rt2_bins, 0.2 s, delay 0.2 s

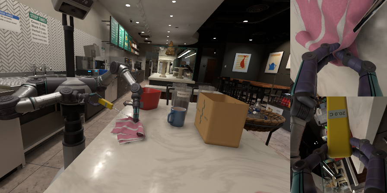R 277 95 965, 38 91 -17, -22 -9 -97, 26, tips 0 -17 96, 8 19 97, -8 20 96. L 491 202 904, 49 -31 -81, -68 44 -58, 0, tips 0 2 92, 8 -3 94, -8 -5 95. Camera 1007 -164 1176, -76 61 -22, 61 79 8

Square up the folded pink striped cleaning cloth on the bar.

0 128 128 128 128 128 128 221 128 128 128 128 128 128 128 128 128 128 128 128 128 128 128 255 128 128 128 128 128 128 128 128 128
